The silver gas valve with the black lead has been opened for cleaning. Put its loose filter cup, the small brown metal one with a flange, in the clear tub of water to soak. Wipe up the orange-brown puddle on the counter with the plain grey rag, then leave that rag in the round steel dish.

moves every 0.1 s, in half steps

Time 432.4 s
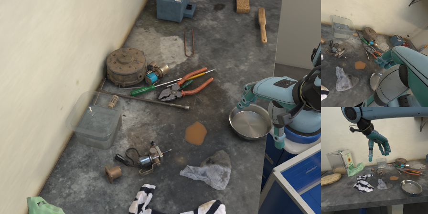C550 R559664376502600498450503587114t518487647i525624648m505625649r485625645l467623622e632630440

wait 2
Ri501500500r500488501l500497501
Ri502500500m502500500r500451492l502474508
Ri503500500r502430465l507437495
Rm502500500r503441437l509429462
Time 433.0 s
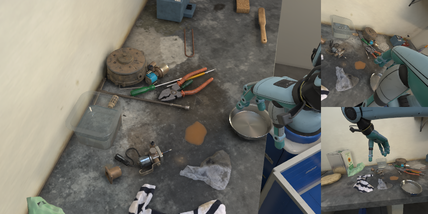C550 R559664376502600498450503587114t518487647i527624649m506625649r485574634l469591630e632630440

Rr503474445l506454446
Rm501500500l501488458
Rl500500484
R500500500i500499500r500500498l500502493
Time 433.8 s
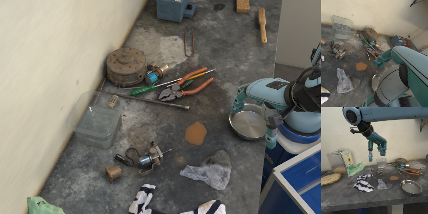C550 R554666376502600498450503587104t518494648i528614650m508618649r488548579l475547571e629630439

R381550507500498500500t500510500i500490500m500489500
R373554510t500510500i500490500m500489500
R370556509t500511500i500489500m500489500
R370558509500498503500t500511500i500496500m500489500
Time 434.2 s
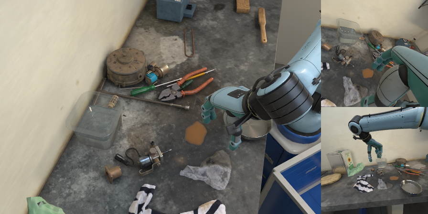C550 R534674378503600498449503586077t518507648i528600649m507604649r488548579l475546571e620634434

R370558509t500503500i500496500m500495500
R370556509t500503500i500497500m500496500
R367556509500498503500t500503500m500498500
R365556511
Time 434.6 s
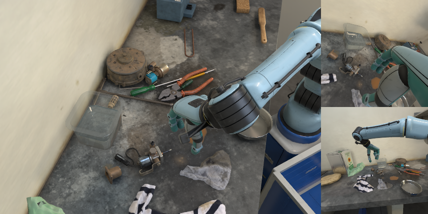C550 R513683379503600498449503586065t518513648i528596649m507597649r488548579l475547571e607641429

R364556509t500503500i500498500m500498500r500500499l500500499
R363554508t500507499i500495499m500495499r500500497l500500497
R364556509500498503500t500501500i501500500m500500499r500500501l501500500
R367558509t500499500i500502500m500501500r500500501l500500501
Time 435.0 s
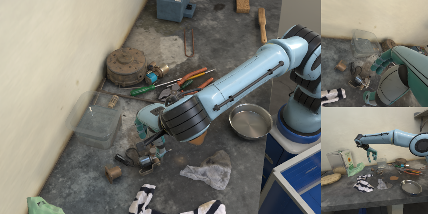C550 R490692380503600498448503585056t518519648i528593649m507593648r488548577l475547569e592651423

R375568510
R384580507t500498500
R400594506
R415604504
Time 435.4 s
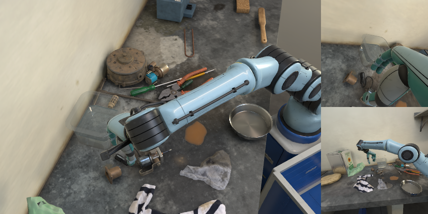C550 R473703382503600498448503585061t518516648i528596649m507595649r488548578l474546571e577665419

R435598505
R456582504
R475554502
R489530503
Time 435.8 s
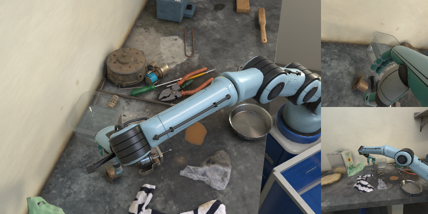C550 R462719383502600498447503585062t518516648i528596649m507595649r488548578l474546571e571671417

R496512501
hold
hold
R501526501
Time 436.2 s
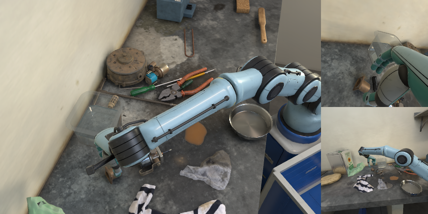C550 R461720383502600498447503585062t518516648i528596649m507595649r488548578l474546571e571672418

R500554503
R499576504
R499578504
R500568503
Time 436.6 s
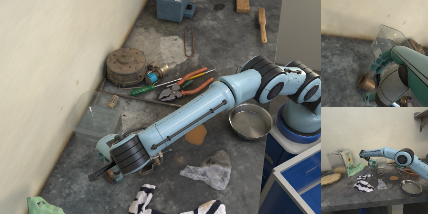C550 R461730383502600498447503585062t518516648i528596649m507595649r488548578l474546571e571671418

R501558501
R501538501
hold
R500506500
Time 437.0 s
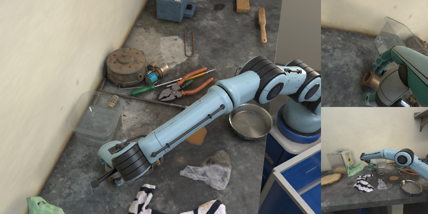C550 R461738383502600498447503585062t518516648i528596649m507595649r488548578l474546571e571672418

Rt500502500i500498500m500498500
Rt500505500i500495500m500495500
Rt500505500
Rt500505500i500495500m500495500
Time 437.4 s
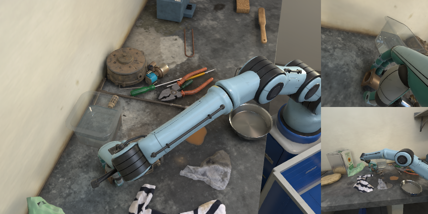C550 R461738383502600498447503585054t518520648i528592649m507591649r488548578l474546571e571672418

Rt500504500i500495500m500495500
Rt500504500i500495500m500495500
Rt500504500i500495500m500495500
Rt500504500i500495500m500495500
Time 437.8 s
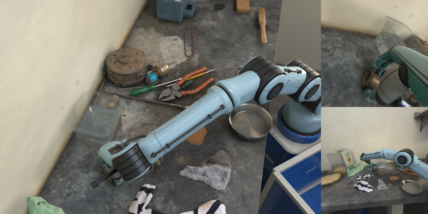C550 R461738383502600498447503585043t518524648i528586649m507585649r488548578l474546571e571672418

Rt500504500i500495500m500495500
Rt500504500i500495500m500495500
Rt500504500i500495500m500495500
Rt500504500i500495500m500495500
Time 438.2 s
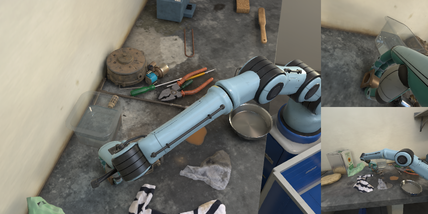C550 R461738383502600498447503585034t518528648i528580649m507580649r488548578l474546571e571672418

Rt500501500i500499500m500499500
Rt500507499i500498499m500498499r500500499l501500499
Rt501514497i499495499m500495498r500500496l501500497
Rt501517496i499493498m500493497
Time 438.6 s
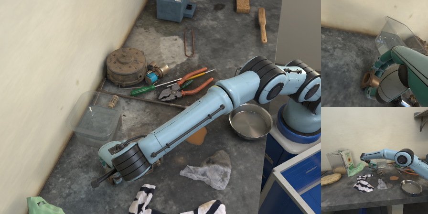C550 R461738383502600498447503585031t518530648i528578649m508579649r488548577l475547570e571672418

Rm500492497r500500496l501501497
Rt501516496i500492498m499490497r500500497l501501497
Rr500500497l501501497
R501484501r500501497l500500497
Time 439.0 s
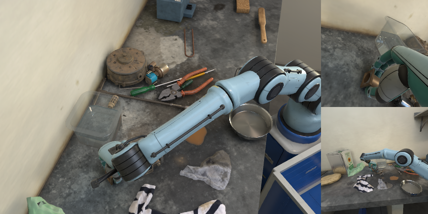C550 R461738383502600498447503585029t519531648i528577649m508579649r488548573l475547566e571672418

R499458501i499493498r500501497l500500497
R497422503
R496390504r500501497l500501497
R494370511500502500500
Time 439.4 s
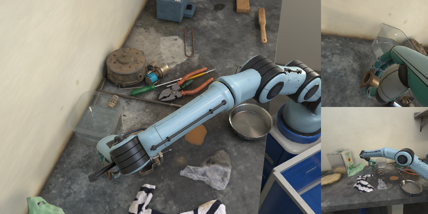C550 R461728384502600498447503585029t519531648i528577649m507579649r489549569l475548562e571671418

R488362525
R481376549r499502499l500501499
R472404583500502500500
R465438610
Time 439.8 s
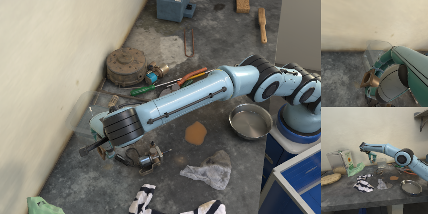C550 R458708390501600498448503586029t519531648i528577649m507578649r488551567l474549561e568672421

R459468627500502500500
R457488628500502500500
R457498628
R460504614500502500500
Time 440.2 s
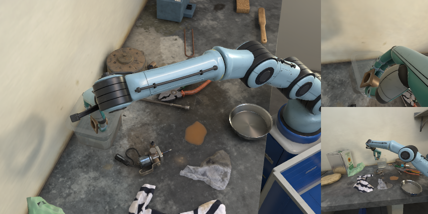C550 R451704411502600497449503586029t519531648i528577649m507578649r488551567l474549561e566668431

R468506593
R478504563
hold
hold
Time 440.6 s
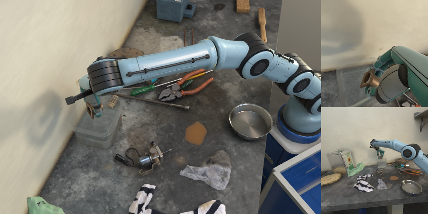C550 R447705423502600497450503586029t519531648i528577649m507578649r488551567l474549561e565666437

R499498504
hold
hold
R500522503
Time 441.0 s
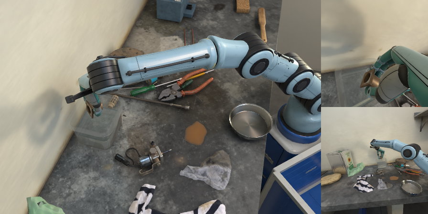C550 R446705424502600497450503586029t519531648i528577649m507578649r488551567l474549561e565666438

R500546503
R500574503
R501590501
R503598503
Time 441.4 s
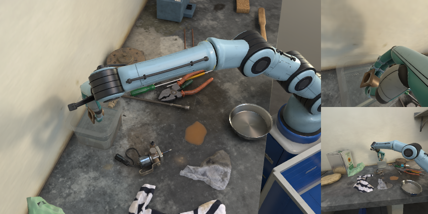C550 R446713424502600498450503586029t519531648i528577649m507578649r488551567l474549561e566665438

R504596504t500516496m500490496r500501499
R503584503
R501572501
R501556499
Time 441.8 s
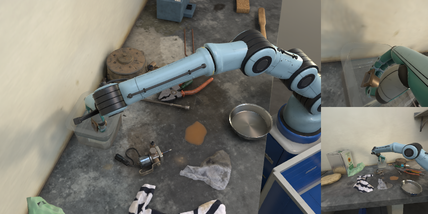C550 R447729425502600498450503586029t518530648i528577649m508578649r488552567l474549560e566665439

R500548500t501517496i499493498m499491497
R500532500t500512497i500497499m499495498r500499502l501499502
Rt500502499i500504500m500503499r500498504l501498507
R500506500t499495500i500509500m500508500r500497510l501498506
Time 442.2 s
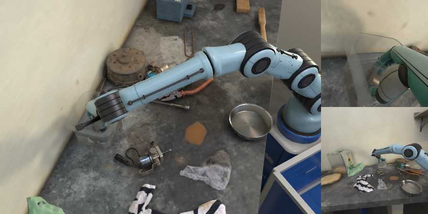C550 R447736425502600498450503586031t518531648i528578649m507580649r488550569l474548563e566666438

Rt499494500i500509500m500507500l500499504
Rt499493500i500508500m500506500l500500502
Rt500497500i500502500m500502500r500500503l500500502
hold
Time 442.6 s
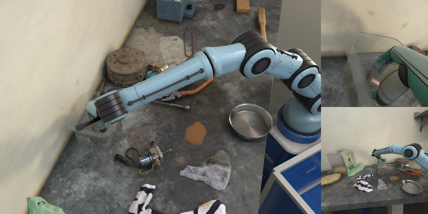C550 R446736425502600498450503586045t517525648i528588649m508588649r488548577l474547567e566666438

Rm500499500l500500502
Rt500501500
Rl501500502
hold
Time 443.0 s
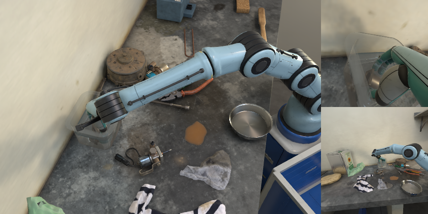C550 R446736425502600498450503586044t518525648i528587649m508587649r488548578l474547570e566666438

Rl501499501
hold
hold
R500472500
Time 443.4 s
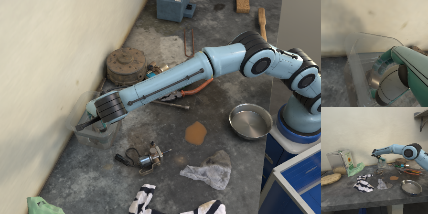C550 R446736425502600498450503586044t518525648i528587649m508587649r488548579l475546571e566666438

R500442500
R500408500
R501390499
R506382497501492499500
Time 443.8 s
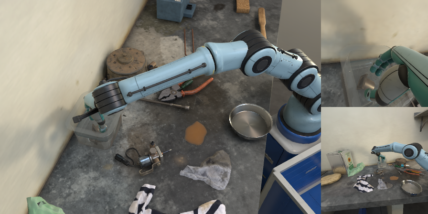C550 R446724425502600497450503586044t518525648i528587649m508587649r488548579l475546571e566665439

R513386496501484499500t500501500i500499500m500498500
R530398493500472500500t500504500i500496500m500495500
R548416489500462500500
R570442485500454500500t500504500i500496500m500496500
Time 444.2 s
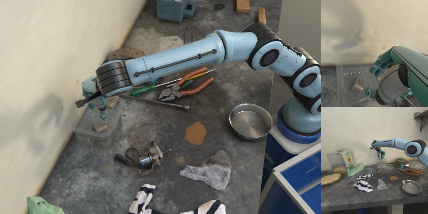C550 R450707424502600498439503579038t518528648i528584649m508583649r488548579l475546571e572658440

R587470480500452500500t500501500i500501500m500499500
R597490476500452500500t500505499i500498500m500497499r500500499l500500499
R601498475499452501500t500501500m500499500r500499500l500501500
R602504476499452501500t500503500i500498500m500498500
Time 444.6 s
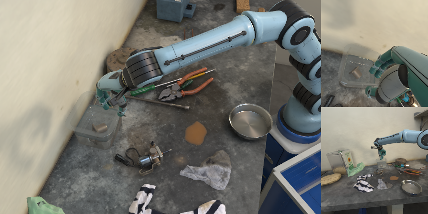C550 R464703420503600499420503559031t518532647i528582649m507580648r488548578l475546570e591644446

R602506479500452500500t501508498i500496499m500496499r500500497l500501498
R604508477500452500500t500499500i500501500m500500501r500501500l500499500
R605506476499452499500i500500501m500502501r500500501
R605506476499452499500m500503501r500500502l501500501e601452541
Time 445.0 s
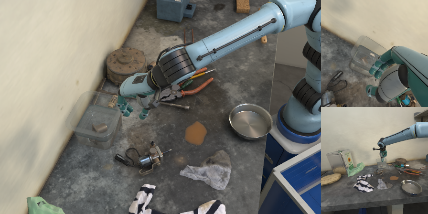C550 R480704415502600500406502535030t518532647i528581649m508579649r488548578l474546570e610634453

R602506476499452499500t500498501
R604506475499452499500
R604506475499450499500
R606504475499450499500
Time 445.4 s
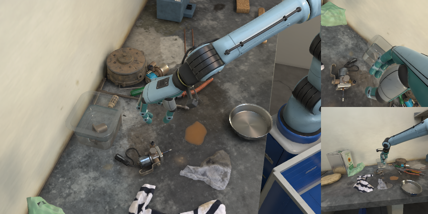C550 R497705411502600501400502508032t518530648i528580650m508581649r488548579l475547571e625628459

R604506475499452499500
R602506473499452499500
R599506473499452499500
R598510474499452499500
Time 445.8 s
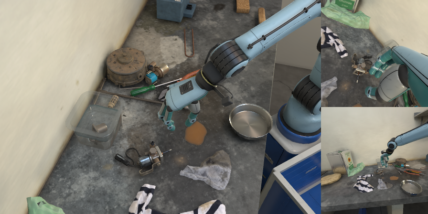C550 R514707406502600502402502480032t518530648i528580650m508581649r488548579l475547571e639626466

R598512474499452499500
R597520473499452499500
R595528474499450499500
R592540474499450499500
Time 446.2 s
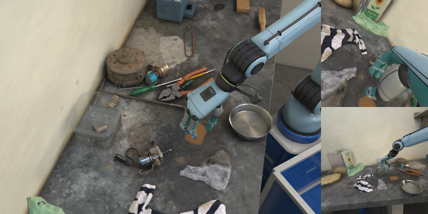C550 R530710401501600502411502454032t518530648i528580650m508581649r488548579l475547571e649625472

R587550477499452499500
R577558481499454499500
R565562484499456499500
R548556487500464497500
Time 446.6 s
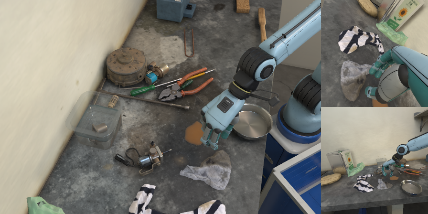C550 R543719397500600503426502432032t518530648i528580650m508581649r488548579l475547571e654626475

R534544489500472497500
R518528493
R509514497499492499500
hold
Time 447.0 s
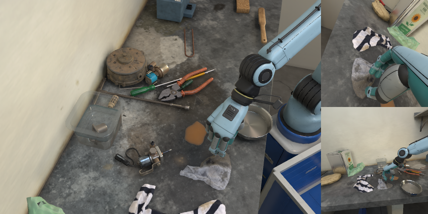C550 R548724395501600503435503424032t518530648i528580650m507581649r488548579l475547571e653626474

R500500500499498499500
hold
hold
hold
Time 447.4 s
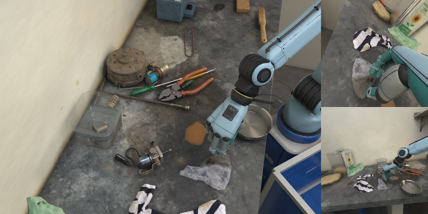C550 R548724395501600503436503423032t518530648i528580650m507581649r488548579l475547571e653626474

hold
R501526501
R501552501
R501572504
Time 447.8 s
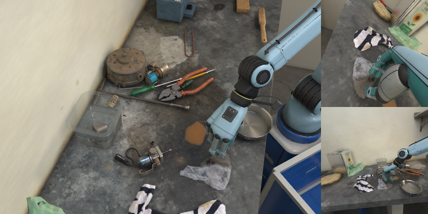C550 R548726396501600503436503423032t518530648i528580650m507581649r488548579l475547571e652626473

R501572504
R501562504
R501550501
R501532501
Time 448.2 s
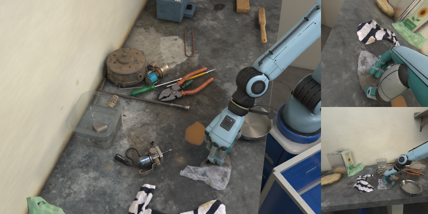C550 R548738396502600503436503423032t518530648i528580650m507581649r488548579l475547571e648627471

hold
R500506500
Rt500502500i500497500m500498500
Rt500505500i500494500m500495500
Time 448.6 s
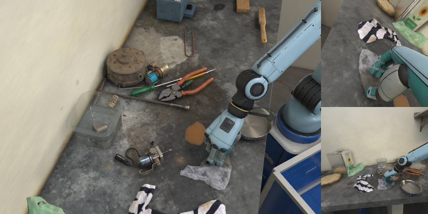C550 R548740396501600502436503423031t518531648i528580650m507580649r488548579l475547571e647627471

Rt500505500i500494500m500495500
Rt500505500i500493500m500494500
Rt500504500i500494500m500494500
Rt500504500i500494500m500494500
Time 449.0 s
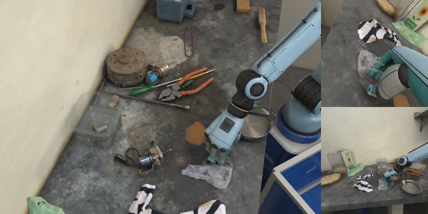C550 R548740396501600502436502423018t518537648i528572650m507573649r488548579l475547571e647627471

Rt500504500i500493500m500494500
Rt500505500i500494500m500494500
Rt500505500i500493500m500494500
Rt500505500i500493500m500494500
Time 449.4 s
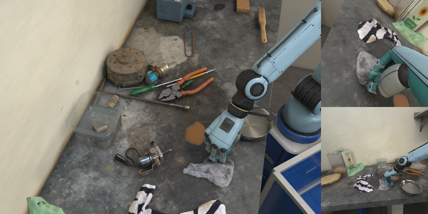C550 R548740396501600502436503423006t518541648i528565650m507566650r488548579l475547571e647627471

Rt500505500i500493499m500494500
Rt500505500m500494500
Rt500506500m500495500
Rt499507499
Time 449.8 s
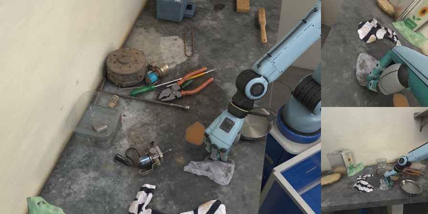C550 R548740396501600503436503423000t518545649i529559649m508560650r488548579l475547571e647627471

Rt500507498i499496499m500496498
Rt500512496i499495498m499494497r500501497l500500498
Rt501516495i498493498m499492496r500500496l500500497
R500504508t501514496i498496499m499493497
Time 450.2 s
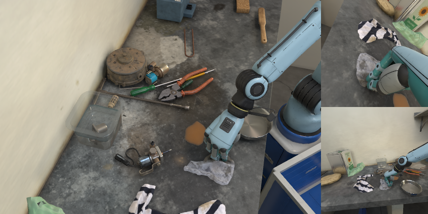C550 R548740396501600503436503423000t518546649i528554648m508559650r488548576l475547569e647627471

R495502524t501512496i499499500m499494497r500500497l501501497
R492502538t500510497i500499500r500500497l501501497
R489500547r500500497
R489498549t500509497r500500497l500500497
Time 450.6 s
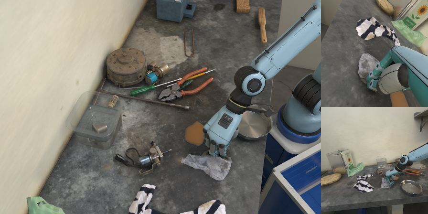C550 R547740400501600503436503423000t518546649i528555648m507559650r489548573l475548566e649627472

R488496551i499499500m500495498r499501498l500501498
R488496551
R487496549t501509498r499502500
R488498545t500508498l500499501
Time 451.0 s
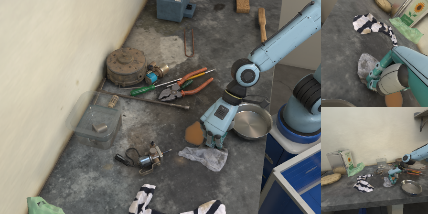C550 R545739409501600502436503423000t518546649i528556648m508559650r488549570l475549563e651628473

R490498535
R490498530r500500501
R490498524l501500501
R488498522
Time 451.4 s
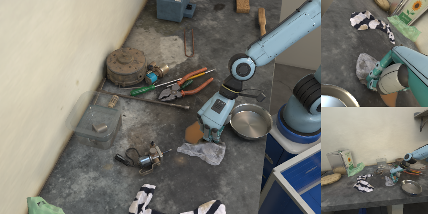C550 R543739415501600502436503423000t518546649i528556648m508559650r488549571l474548564e651628473

R487500521
R487500521
R487502521
R487502521
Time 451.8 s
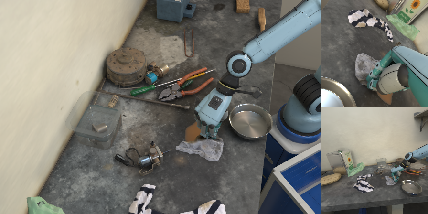C550 R541739418501600503436503423000t518546649i528556648m508559650r488549572l475548565e650628472

R487500521
R487500521
R487500521
R487500521
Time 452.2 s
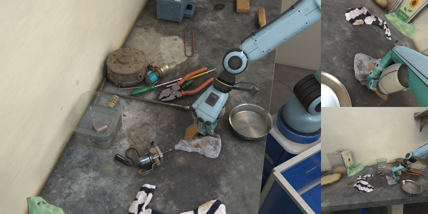C550 R539739421501600503436503423000t518546649i528557649m508559650r488549572l475548565e649628472

R490500521
R490498521
R488498520
R487498521
